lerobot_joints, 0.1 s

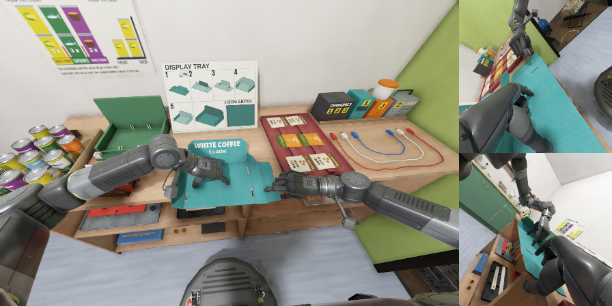R joints 13 77 -38 118 153 -36 -109, 342 -187 11, 26 57 -78, 9 79 60, 39, tips 15 10 124, 15 84 126, 6 44 74, -10 40 66, -22 39 60. L joints 66 38 -71 115 77 -62 -20, 393 26 13, 11 -1 -99, -3 100 -1, 72, tips 15 14 122, 15 -104 124, 7 -43 74, -10 -40 66, -21 -39 60. Torso joints 258. Base. Head -5 44. Camera 106 -9 495, 67 -6 -74, -9 -100 0
{"right_j1.pos": 13.3, "right_j2.pos": 77.2, "right_j3.pos": -37.7, "right_j4.pos": 117.6, "right_j5.pos": 153.1, "right_j6.pos": -35.9, "right_j7.pos": -108.6, "right_grip.pos": 41, "right_thumb_x.pos": 14.8, "right_thumb_y.pos": 9.9, "right_thumb_z.pos": 124.5, "right_index_x.pos": 14.7, "right_index_y.pos": 84.0, "right_index_z.pos": 125.6, "right_middle_x.pos": 6.3, "right_middle_y.pos": 43.6, "right_middle_z.pos": 74.5, "right_ring_x.pos": -9.9, "right_ring_y.pos": 40.1, "right_ring_z.pos": 66.0, "right_little_x.pos": -21.5, "right_little_y.pos": 39.3, "right_little_z.pos": 59.7, "left_j1.pos": 65.6, "left_j2.pos": 38.2, "left_j3.pos": -70.7, "left_j4.pos": 114.8, "left_j5.pos": 76.5, "left_j6.pos": -62.2, "left_j7.pos": -20.3, "left_grip.pos": 76, "left_thumb_x.pos": 14.9, "left_thumb_y.pos": 14.1, "left_thumb_z.pos": 121.6, "left_index_x.pos": 15.2, "left_index_y.pos": -103.6, "left_index_z.pos": 124.2, "left_middle_x.pos": 6.6, "left_middle_y.pos": -43.2, "left_middle_z.pos": 74.3, "left_ring_x.pos": -9.9, "left_ring_y.pos": -40.2, "left_ring_z.pos": 65.8, "left_little_x.pos": -21.3, "left_little_y.pos": -38.6, "left_little_z.pos": 59.9, "t1.pos": 257.6, "forward.pos": 0.0, "left.pos": 0.0, "turn_left.pos": 0.0, "pan.pos": -4.9, "tilt.pos": 44.0}

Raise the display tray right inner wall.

{"right_j1.pos": 15.2, "right_j2.pos": 75.7, "right_j3.pos": -39.2, "right_j4.pos": 118.8, "right_j5.pos": 150.0, "right_j6.pos": -34.1, "right_j7.pos": -105.5, "right_grip.pos": 41, "right_thumb_x.pos": 14.8, "right_thumb_y.pos": 9.6, "right_thumb_z.pos": 124.5, "right_index_x.pos": 14.7, "right_index_y.pos": 84.2, "right_index_z.pos": 125.6, "right_middle_x.pos": 6.3, "right_middle_y.pos": 43.7, "right_middle_z.pos": 74.6, "right_ring_x.pos": -9.9, "right_ring_y.pos": 40.2, "right_ring_z.pos": 65.7, "right_little_x.pos": -21.3, "right_little_y.pos": 39.3, "right_little_z.pos": 59.7, "left_j1.pos": 64.8, "left_j2.pos": 38.3, "left_j3.pos": -71.1, "left_j4.pos": 114.4, "left_j5.pos": 76.1, "left_j6.pos": -61.7, "left_j7.pos": -20.8, "left_grip.pos": 60, "left_thumb_x.pos": 17.0, "left_thumb_y.pos": 7.4, "left_thumb_z.pos": 123.3, "left_index_x.pos": 16.3, "left_index_y.pos": -92.2, "left_index_z.pos": 127.2, "left_middle_x.pos": 6.6, "left_middle_y.pos": -43.2, "left_middle_z.pos": 74.4, "left_ring_x.pos": -9.9, "left_ring_y.pos": -40.2, "left_ring_z.pos": 65.3, "left_little_x.pos": -21.1, "left_little_y.pos": -38.6, "left_little_z.pos": 60.0, "t1.pos": 257.2, "forward.pos": 0.1, "left.pos": -0.1, "turn_left.pos": 0.0, "pan.pos": -4.9, "tilt.pos": 43.9}
